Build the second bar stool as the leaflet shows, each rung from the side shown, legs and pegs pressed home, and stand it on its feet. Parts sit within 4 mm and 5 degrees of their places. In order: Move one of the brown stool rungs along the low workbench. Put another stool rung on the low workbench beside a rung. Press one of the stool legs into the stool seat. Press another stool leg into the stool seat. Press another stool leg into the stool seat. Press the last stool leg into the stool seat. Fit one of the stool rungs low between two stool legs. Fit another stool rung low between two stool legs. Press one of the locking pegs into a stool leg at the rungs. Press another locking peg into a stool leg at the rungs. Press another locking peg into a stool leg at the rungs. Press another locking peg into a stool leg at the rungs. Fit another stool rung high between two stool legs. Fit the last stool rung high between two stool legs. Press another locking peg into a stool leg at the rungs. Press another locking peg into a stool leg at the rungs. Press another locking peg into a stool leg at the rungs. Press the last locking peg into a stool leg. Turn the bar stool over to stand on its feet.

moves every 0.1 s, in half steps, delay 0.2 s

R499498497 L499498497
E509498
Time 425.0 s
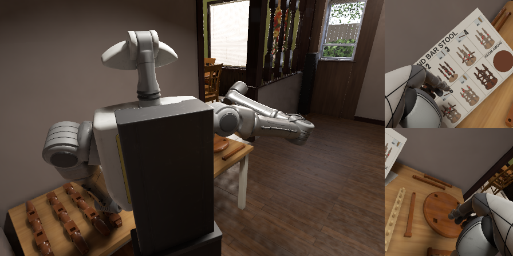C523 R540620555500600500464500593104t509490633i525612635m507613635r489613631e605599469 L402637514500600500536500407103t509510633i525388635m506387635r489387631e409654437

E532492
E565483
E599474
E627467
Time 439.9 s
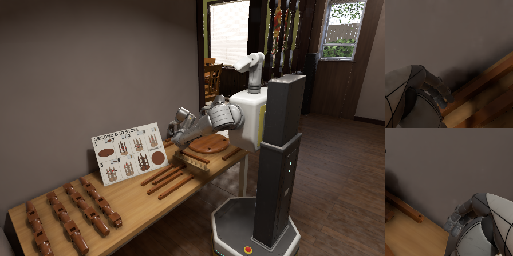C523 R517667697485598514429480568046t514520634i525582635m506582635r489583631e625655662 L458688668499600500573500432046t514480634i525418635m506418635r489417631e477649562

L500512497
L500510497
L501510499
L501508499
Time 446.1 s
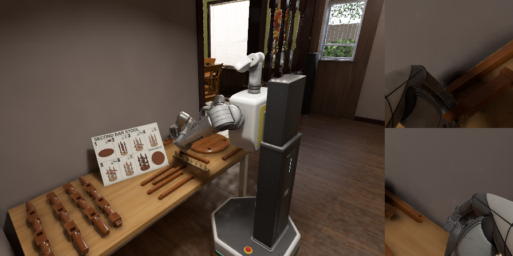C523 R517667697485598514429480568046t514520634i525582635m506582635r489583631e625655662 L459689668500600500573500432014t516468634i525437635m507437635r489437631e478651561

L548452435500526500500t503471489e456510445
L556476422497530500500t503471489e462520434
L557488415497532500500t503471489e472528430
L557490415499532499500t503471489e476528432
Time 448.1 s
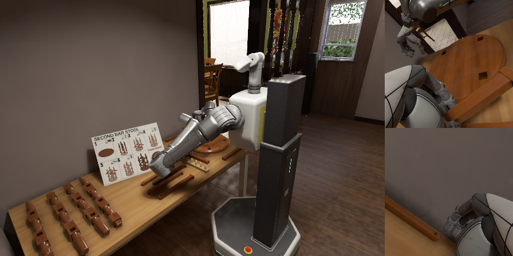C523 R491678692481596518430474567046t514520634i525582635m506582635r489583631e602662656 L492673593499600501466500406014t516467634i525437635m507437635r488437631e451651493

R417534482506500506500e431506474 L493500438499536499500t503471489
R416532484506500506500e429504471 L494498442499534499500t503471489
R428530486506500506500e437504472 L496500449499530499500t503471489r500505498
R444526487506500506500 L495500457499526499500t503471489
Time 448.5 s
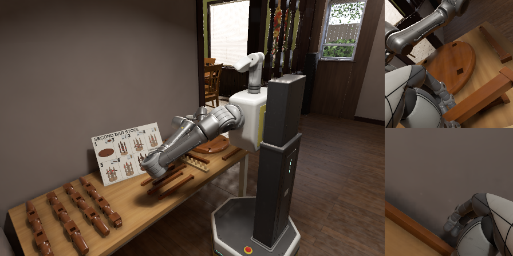C523 R473685689478595521431469566046t514520634i525582635m506582635r489583631e587664650 L490673580499600501444500417014t516467634i525437635m507437635r489437632e447640480

R459518492 L497500467499520499500t503471489
R472512494503500503500 L499498476499514499500t503471489
R486506497 L500498486499508499500t503471489
Lt503471489
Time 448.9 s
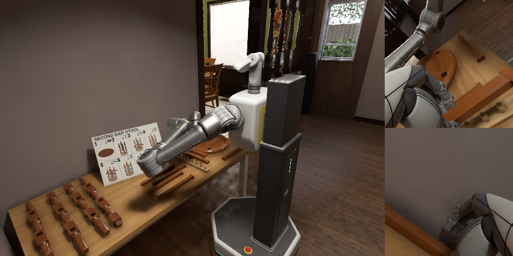C523 R463690687476594524432466565046t514520634i525582635m506582635r489583631e579664646 L489673573500600501432500427014t516467634i525437635m507437635r489437631e446634474

Lt503471489
Lt503471489
Lt503471489
Lt503471489
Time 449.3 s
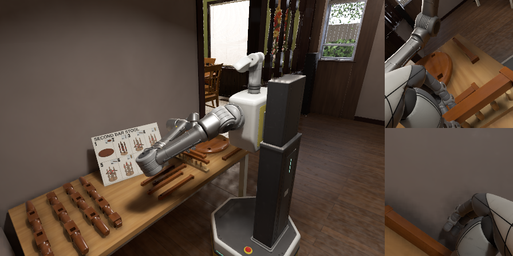C523 R462690687476594524432466565046t514520634i525582635m506582635r489583631e579664646 L489673573500600500431500428014t516467634i525437635m507437635r489437631e446633473

Lt503471489
R504498502 Lt503471489
Lt503471489
Lt503471489
R500498500 Lt503471489
Lt503471489
R500500500 Lt503471489
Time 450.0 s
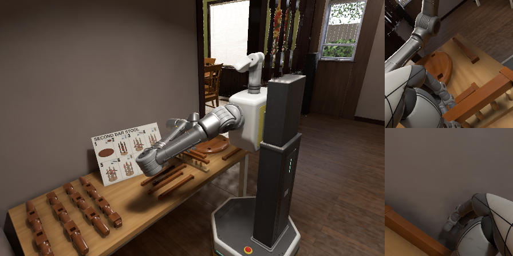C523 R462690687476594524432466565046t514520634i525582635m506582635r489583631e579664646 L489673573500600500431500428014t516467634i525437635m507437635r489437631e446633473

R500504503 Lt503471489
R496512504499502501500 Lt503471489
R494520506 Lt503471489
R493526507500502500500 Lt503471489
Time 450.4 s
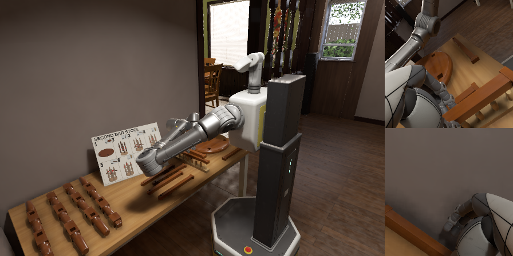C523 R462692688475594524432466565046t514520634i525582635m506582635r489583631e578664645 L489673573500600500431500428014t516467634i525437635m507437635r489437631e446633473

R493530504 Lt503471489
R493530501501502501500 Lt503471489
R500526500 Lt503471489
R503526500 Lt503471489
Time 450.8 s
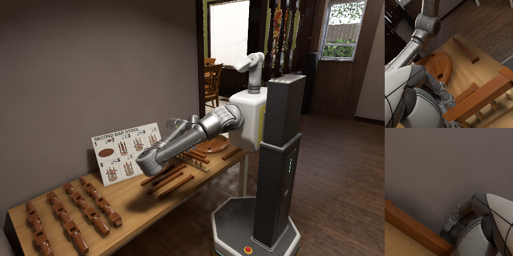C523 R460697688476594524433466566046t514520634i525582635m506582635r489583631e576665643 L489673573500600500431500428014t516467634i525437635m507437635r489437631e446633473

R500530500 Lt503471489
R499530501499500499500 Lt503471489
R499530501497500497500t499495502 Lt503471489
R501526501493502496500 Lt503471489
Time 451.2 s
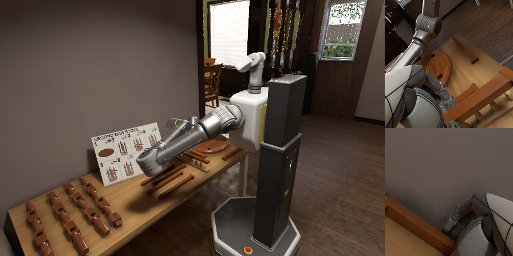C523 R460698688476594524433466566043t514523633i525582635m506582635r489583631e575665642 L490673572500600500431500428014t516467634i525437635m507437635r489437631e446633473

R504522502492502494500t499493503 Lt503471489
R504520499490502490500t498491502 Lt503471489
R507516496488502487500t498489502e487484510 Lt503471489
R506512494485502484500t498486502 Lt503471489
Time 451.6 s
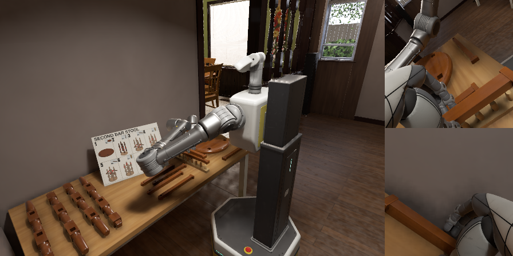C523 R460699688481596518431473568040t515526633i525582635m506582635r489583631e573663644 L489673572500600500431500428014t516467634i525437635m507437635r489437631e446634473

R507508493483500483500t497484502 Lt503471489
R507504493483500485500t497481502 Lt503471489
R509502495485500487500t497482501 Lt503471489
R509500497489500488500 Lt503471489
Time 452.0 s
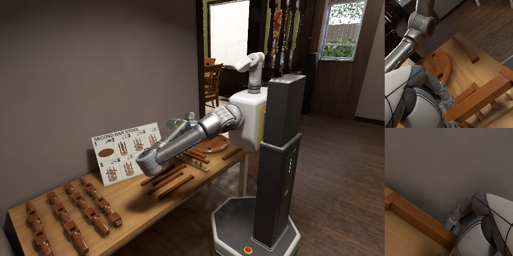C523 R461699687492599508429489570042t514524634i525582635m506582635r489583631e569658647 L489673572500600500431500428014t516467634i525437635m507437635r489437631e446633473

R507498499493500493500 Lt503471489
R504494499496500496500t500498499 Lt503471489
Rt501508499 Lt503471489
Rt502510499 Lt503471489
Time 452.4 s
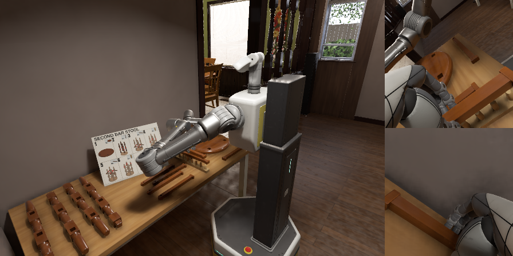C523 R462700686499600500429499570057t512509635i525582635m506582635r489583631e567656647 L489673573500600500431500428014t516467634i525437635m507437635r489437631e446633473

Rt502509500 Lt503471489m499510495
Rt501505500 Lt503471489
R503500500t500502500i500497500m500496500r500496500 Lt503471489
R503502500t501504500i500495500m500495500r500495500 Lt503471489
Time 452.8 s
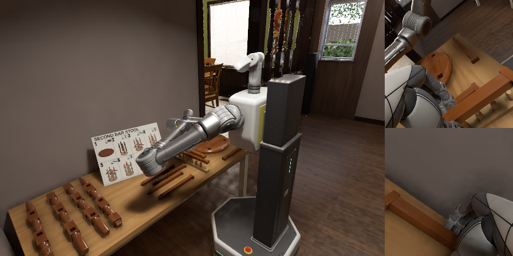C523 R462699686500600500429500570048t513518634i525582635m506582635r489583631e567655647 L489673573500600500431500428014t516467634i525437635m507437635r489437631e446633473

R503504500t501505500m500495500r500495500 Lt503471489r500504499
Ri500495500m500495500r500495500 Lt503471489
Rt501504500i500495500m500495500r500495500 Lt503471489
Rt501504500i500495500m500495500r500495500 Lt503471489r500505498
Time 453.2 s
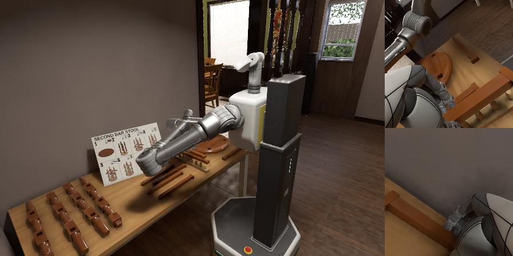C523 R462700686500600500429500570039t514523634i525577635m506578635r489578631e567656647 L489673573500600500431500428014t516467634i525437635m506437635r489437632e446633473

Rt501504500i500495500m500495500r500495500 Lt503471489
Rt501505500i500495500m500495500r500495500 Lt503471489
Rt501505500i500495500m500495500r500495500 Lt503471489m500509496
Rt501505500i500495500m500494500r500495500 Lt503471489
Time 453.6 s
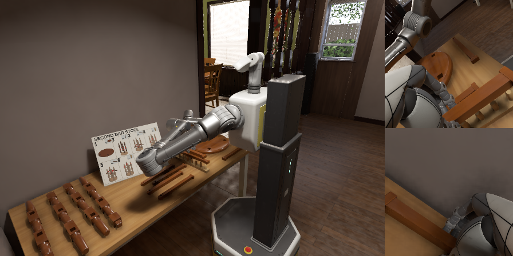C523 R462700686500600500429500570029t515527634i525571635m506572636r489572631e567656647 L489673573500600500431500428014t516468634i525437635m506437635r489438631e446633473

Rt501505500i500495500m500494500r500495500 Lt503471489
Rt501505500i500495500m500494500r500495500 Lt503471489
Rt500500499i500495500m500499500r500494500 Lt503471489
Rt501506499i500497499m500498499r500498499 Lt503471489
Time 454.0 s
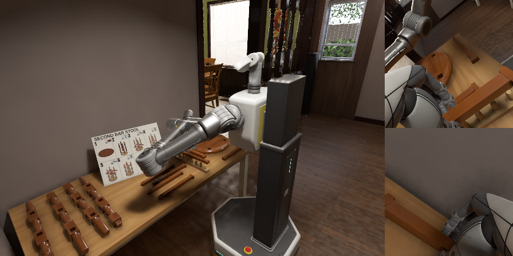C523 R462700686500600500429500570018t515531635i525565636m506565636r489565632e567656647 L489673573500600500431500428014t516468634i525437635m507437635r489438631e446633473

Rt502518495i499492497m500495498r500497499 Lt503471489
Rt503530489i498488494m500492496r500496498 Lt503471489
Rt504532488i498485494m500491496 Lt503471489
Rt503531488i497484494m499490496 Lt503471489
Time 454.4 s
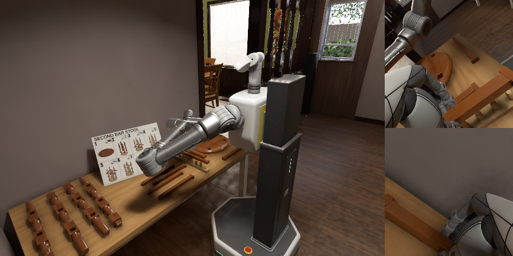C523 R462700686500600500429500570015t516533634i525564635m507564636r489564632e567656647 L489673573500600500431500428014t516468634i525437635m507437635r489438631e446633473

Rt503530489m499490496 Lt503471489
R503488497t503530489 Lt503471489
R507474496t503530488 Lt503471489
R512452489t503530488 Lt503471489
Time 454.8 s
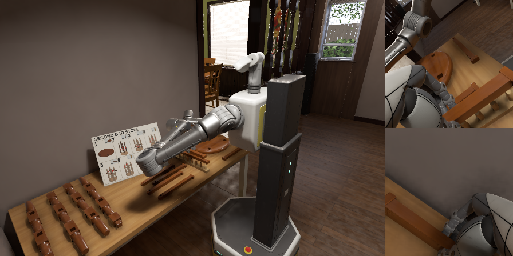C523 R462700686500600500429500570014t516533634i524564635m506564636r489564631e567656647 L489673573500600500431500428014t516468634i525437635m507437635r489438631e446633473

R516430482t503530488 Lt503471489
R526422478500494500500t503530488i499483493 Lt503471489
R542430474500482500500t503530488 Lt503471489
R557450473499472499500t503530488i498483493e557502534 Lt503471489
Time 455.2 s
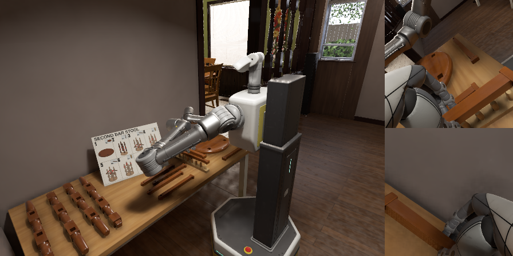C523 R465689683499600500429500570014t516534634i524564636m506564636r489563631e570655650 L489673573500600500431500428014t516468634i525437635m507437635r489438631e446633473

R566470470499466499500t503530488e569504534 Lt503471489
R569482471499464499500t503530488 Lt503471489
R567486469499462499500t503530488 Lt503471489
R566484470499462499500t503530488 Lt503471489
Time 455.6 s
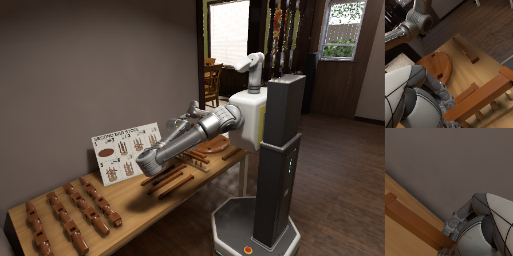C523 R476680678499600501416499555014t516534634i525564635m506564636r489564631e584657656 L489673573500600500431500428014t516468634i525437635m507437635r489438631e446633473

R564484469499462499500t502530488 Lt503471489
R566486470499462499500t502530488 Lt503471489
R569488473499462499500t502530488 Lt503471489
R570486475499462499500t502530488 Lt503471489
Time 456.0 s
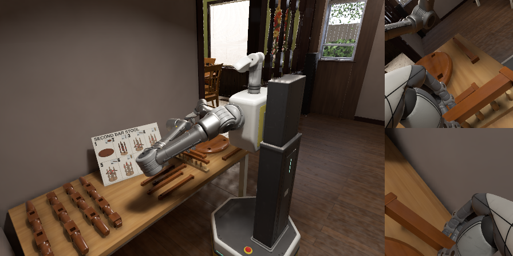C523 R489677671500600501405499531014t516534634i524564635m506564636r489564631e598657660 L489673573500600500431500428014t516468634i525437635m507437635r489438631e446633473

R571488473499462499500t502530488 Lt503471489
R569490471496462498500t502530488 Lt503471489
R563492468496462498500t502530488 Lt503471489
R562492463499464499500t502530488 Lt503471489
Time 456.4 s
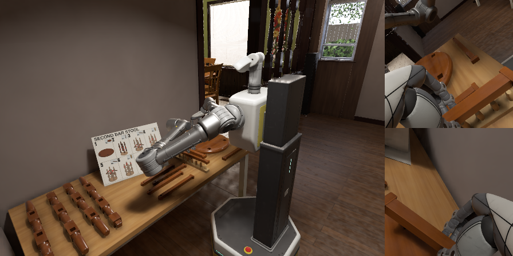C523 R503675666500600501400500504014t516534634i524564635m506564636r489564631e613653664 L489673573500600500431500428014t516468634i525437635m507437635r489438631e446633473

R563492459499464499500t502530488 Lt503471489
R567494458499462499500t502530488 Lt503471489
R566494456499462499500t502530488 Lt503471489
R565496455499462499500t502530488 Lt503471489
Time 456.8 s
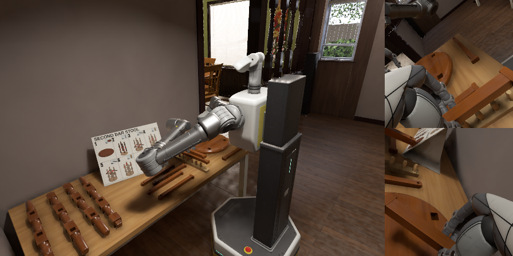C523 R518674657500600501403500475014t516534634i524564635m506564636r489564631e625649666 L489673573500600500431500428014t516468634i525437635m507437635r489438631e446633473

R563498453499462499500t502530488 Lt503471489
R563498453497462500500t502530488 Lt503471489
R565498452499462499500t502530488 Lt503471489
R560500456499466499500t502530488e534484498 Lt503471489
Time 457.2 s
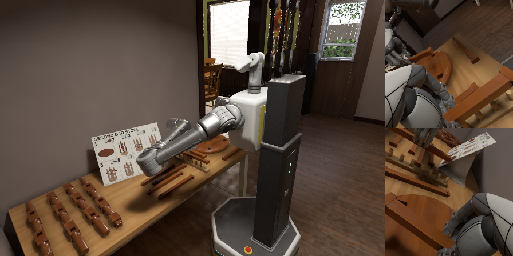C523 R529673649500600501412500453014t516534634i524564635m506564636r489564631e636644667 L489673573500600500431500428014t516468634i525437635m507437635r489438631e446633473

R550500460499470499500t501530488 Lt503471489
R539500468497476497500t501530488 Lt503471489
R532500478497482497500t501530488 Lt503471489
R522500488499488499500t501529488 Lt503471489
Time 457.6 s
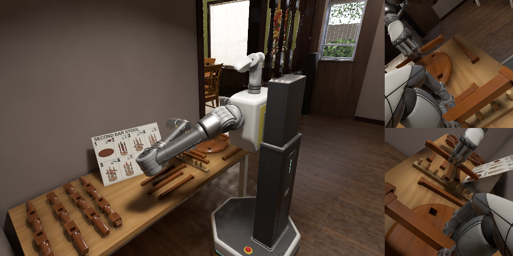C523 R540673640499600501425500434014t516534634i524564635m506564636r489564631e642641666 L490673573500600500431500428014t516468634i525437635m507437635r489438631e446633473

R510498493t501529488 Lt503471489
Rt501529488 Lt503471489
Rt501529488 Lt503471489
Rt501529489 Lt503471489
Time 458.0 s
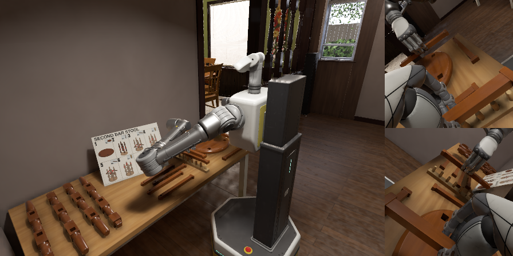C523 R544673638500600501430501429014t516533634i524564635m506564636r489564631e644640666 L489673573500600500431500428014t516468634i525437635m507437635r489438631e446633473

Rt501529489 Lt503471489
Rt501529489 Lt503471489
R500500497t501530489 Lt503471489
Rt501529489 Lt503471489
Rt501530489 Lt503471489
Rt501530489 Lt503471489
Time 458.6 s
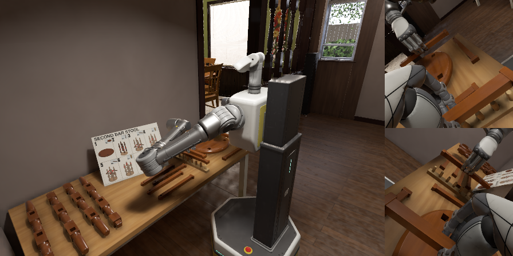C523 R543674638501600500430501429014t516533634i524564635m506564636r489563631e644640666 L489673573500600500431500428014t516468634i525437635m507437635r489438631e446633473

Rt501530489 Lt503471489
Rt501530488 Lt503471489
Rt501530488 L500500500t503471489
Rt500530488e499498496 Lt503471489e504500502
R501500499t500530488e500494494 Lt503471489e507496499
Rt500530488e500490492 Lt503471489e509492497
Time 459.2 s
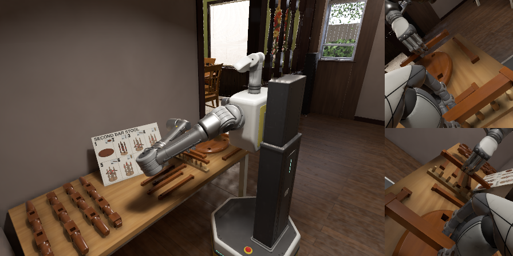C523 R543674638501600500430501429014t516533634i524564635m506564636r489563631e644640666 L489673573500600500431500428014t516468634i525437635m507437635r489438631e446633473

Rt500530488e502490490 Lt503471489e509490497
Rt500529488e502486490 L501500499t503471489e510488496
Rt500529488e503482489 L501500499501500501500t503471489e511486497
Rt500529489e502480487 Lt503471489e513482496
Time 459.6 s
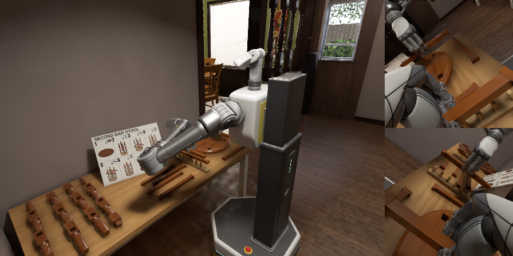C523 R543674638501600500430501429014t516533634i524564635m506564636r489563631e644638664 L489673573500600500431500428014t516468634i525437635m507437635r489438631e448631473

Rt500529489e502480484 Lt503471489e513480496
Rt500529489e502478484 Lt503471489e514480498
Rt500529489e502476484 Lt503471489e514480498
Rt500529489e502476484 Lt503471489e514478498
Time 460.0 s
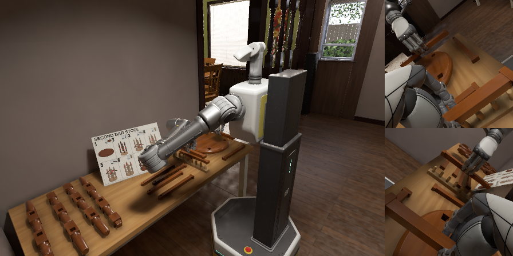C523 R544674638501600500430501429014t516533634i524564635m506564636r489563631e645633661 L489673573500600500431500428014t516468634i525437635m507437635r489438631e451627472

Rt500529489e500476486 Lt503471489e514478498
Rt500529489e500476486 Lt503471489e513478499
Rt500529489e499476487 Lt503471489e513478499
Rt500529489e499478487 Lt503471489e511480500
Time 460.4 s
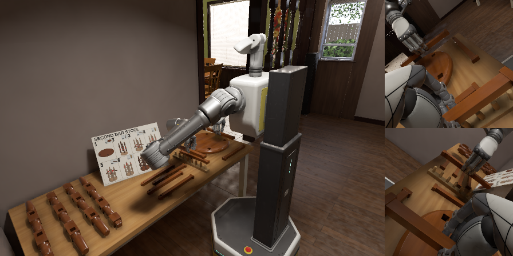C523 R543674638501600500430501429014t516533634i524564635m506564636r489563631e646628658 L489674573500600500431500428014t516468634i525437635m507437635r489438631e454623471

Rt500529489e499482490 L501496499t503471489e511482500
R500496500t499529489e497484491 Lt503471489e508486500
Rt499529489e497486494 Lt503471489e506488500
R501496499t499529489 Lt503471489
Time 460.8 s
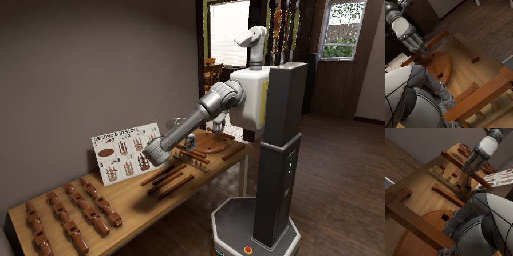C523 R543674638501600500430501429014t516533634i524564635m506564636r489563631e646624656 L489673573500600500431500428014t516468634i525437635m507437635r489438631e456619471

Rt499529489 Lt503471489
Rt499529489m500490495 Lt503471489
Rt499529489 Lt503471489
Rt499529489i498484494 Lt503471489
Rt499529489 Lt503471489
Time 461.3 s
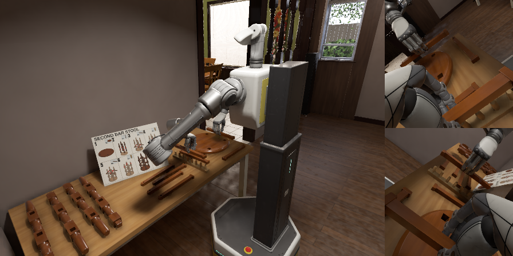C523 R543674638500600500430501429014t516533634i525564635m507563635r489563631e646623655 L489673573500600501431500428014t516468634i525437635m507437635r489438631e456618471

Rt499529489 Lt503471489
Rt499529489 Lt503471489e513512502
Rt499529489 Lt503471489m499510495e540542498
Rt499529489 Lt503471489e564570500
Rt499529489 Lt503471489e576584505
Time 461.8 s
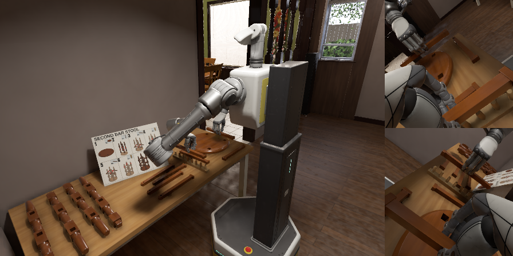C523 R543674638501600500430501429014t516533634i525564635m507563635r489563631e646623655 L489673573500600501431501428014t516468634i525437635m507437635r489438631e460622470

Rt499529489 Lt503471489m499509496e583584515
Rt499529489 Lt503471489e587580522
Rt499529489 Lt503471489e591576532
Rt499529489 L501498499t503471489e595572542
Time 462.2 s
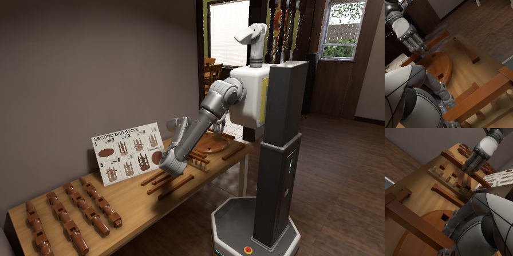C523 R544674638500600500430501429014t516533634i525564635m507563635r489563631e646623655 L489673573500600501431501428014t516468634i525437635m506437635r489438631e477638472

Rt499529489 Lt503471489e598566550
Rt499529489 Lt503471489e575546544
Rt499529489 Lt503471489
Rt499529489 Lt503471489
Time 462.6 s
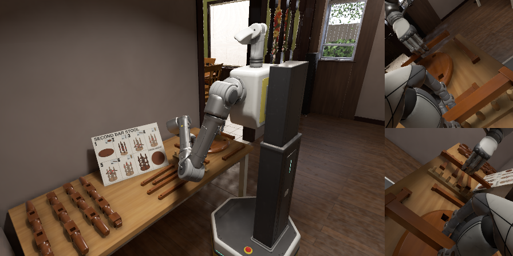C523 R544674638500600500430501429014t516533634i525564635m507563635r489563631e646623655 L489673573500600501431501428014t516467634i525437635m506437635r489438631e495651479

Rt499529489 L500498497499500501500t503471489
Rt499529489 Lt503471489
Rt499529489 L501498499t503471489
Rt498529489 Lt503471489 B500503500
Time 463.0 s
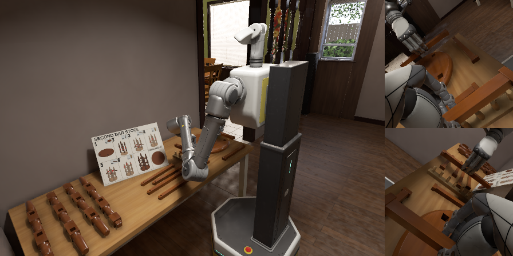C523 R544674638500600500430501429014t516533634i525564635m507563635r489563631e646623655 L489673573500600500431500428014t516467634i525437635m506437635r489438631e496651480

Rt498529489 Lt503471489 B499509500
Rt498529489 Lt503471489 B497517500
Rt498529489 Lt503471489 B496526500
Rt498529489 Lt503471489 B495534500
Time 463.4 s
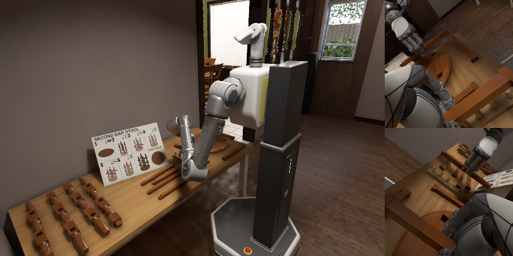C523 R542674635500600500430500429014t516533634i525564635m507563635r489563631e644623652 L488673570500600500431500428014t516467634i525437635m506437635r489438631e494651477

Rt498529489 Lt503471489 B494540500
Rt498529489 Lt503471489 B493547500
Rt498529489 Lt503471489 B492553500
Rt498529489 Lt503471489 B491559500
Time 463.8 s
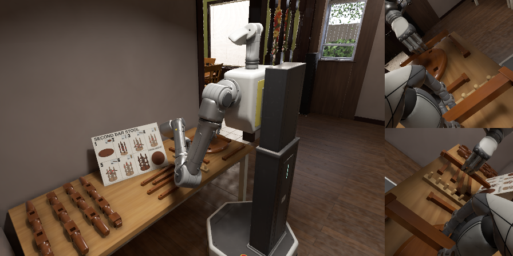C523 R532674622500600500430500429014t516533634i525564635m507563635r489563631e634623639 L478673557500600500431500428014t516467634i525437635m506437635r489438631e485651464

Rt498529489 Lt503471489 B491564500
Rt498529489 Lt503471489 B491568500
Rt498529489 Lt502471489 B490571500
Rt498529489 Lt502471489 B489572500
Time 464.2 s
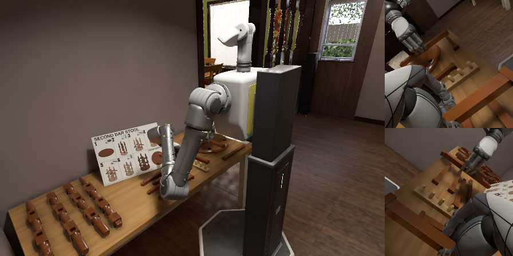C523 R515674597500600500430500429014t516533634i525564635m507563635r489563631e619623618 L461673532500600500431500428014t516467634i525437635m506437635r489438631e469651443

Rt498529489 Lt502471489 B489573500
Rt498529489 Lt502471489 B489574500
Rt498529489 Lt502471489 B489574500
Rt498529489 Lt502471489 B489572500
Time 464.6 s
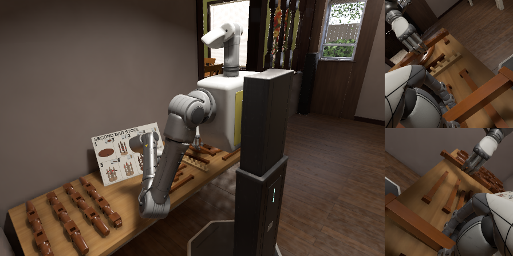C523 R499674575500600500430501429014t516533634i525564635m507563635r489563631e601623593 L445673510500600500431500428014t516467634i525437635m506437635r489438631e452651418

Rt498529489 Lt502471489 B490570500
Rt498529489 Lt502471489i497516493 B490566500
Rt498529489 Lt502471489 B491562500
Rt498529489 Lt502471489 B492557500
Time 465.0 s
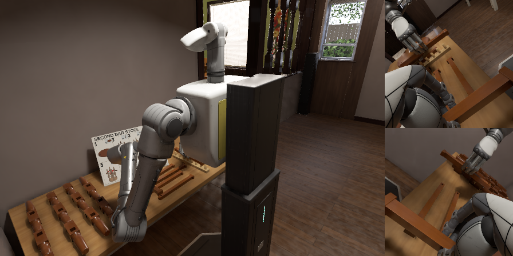C523 R482674551501600500430501429014t516533634i525564635m507563635r489563631e584623569 L428673486500600500431500428014t516467634i525437635m506437635r489438631e435651394

Rt498529489 Lt502471489r500504499 B493551501
Rt498529489 Lt502471489 B493545501
Rt498529489 Lt502471489 B494538500
Rt498529489 Lt502471489 B495531499
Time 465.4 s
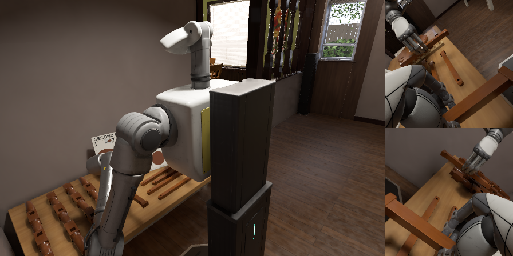C523 R469674533501600501430501429014t516533634i525564635m507563635r489563631e571623551 L415673468500600500431500428014t516467634i524437635m506437635r489438632e422651376

Rt498529489 Lt502471489r500505498 B497523500
Rt498529489 Lt502471489 B498514500
Rt498529489 Lt502471489 B499506500
Rt498529489 Lt502471489
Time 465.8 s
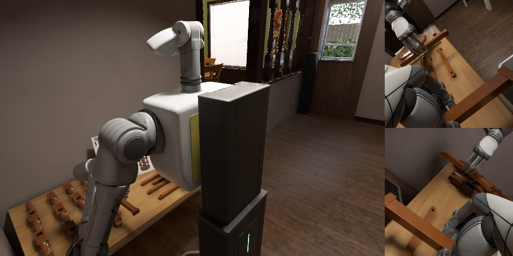C523 R463674524501600501430501429014t516533634i525564635m507563635r489563631e565623542 L409673459500600501431500428014t516468634i524437635m506438635r489438631e416651367

Rt498529489 Lt502471489
Rt498529489 Lt502471489
Rt498529489 Lt501471489
Rt498529489 Lt501471489
